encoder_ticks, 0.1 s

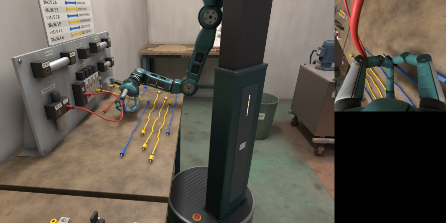R joints -46 9 100 84 -83 103, 199 426 854, -38 62 -69, 49 -50 -72, 7, tips 0 -3 132, 13 8 138, -15 9 137. Torso joints 610. Base. Camera -690 864 1290, 71 -56 -42, -62 -78 -2
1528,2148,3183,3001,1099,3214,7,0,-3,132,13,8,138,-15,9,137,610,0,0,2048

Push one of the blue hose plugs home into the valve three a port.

1547,2090,3218,3045,1156,3121,0,0,-1,131,1,1,129,-3,2,128,610,0,0,2048
